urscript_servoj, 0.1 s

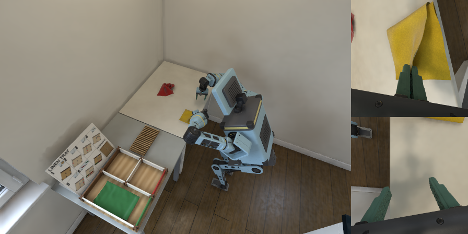R joints 128 46 -81 107 95 -100 -49, 508 -219 887, 0 0 -100, 94 34 0, 70. L joints 149 29 -112 128 -120 57 -9, 490 28 870, 54 -33 -78, -66 41 -63, 2. Torso joints 282. Base. Camera 174 1105 2191, 26 -59 -77, -89 -45 4
servoj([2.2412, 0.7965, -1.4149, 1.8588, 1.6663, -1.7505, -0.8477]) # right
rq_move(92) # right
servoj([2.6024, 0.5045, -1.9509, 2.2416, -2.0960, 0.9919, -0.1536]) # left
rq_move(251) # left
set_torso([0.282])
set_base([0.000, 0.000, 0.0000])

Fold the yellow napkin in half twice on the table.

servoj([2.5824, 0.5334, -1.9655, 2.2780, -2.1588, 0.9839, -0.1442]) # left
rq_move(255) # left
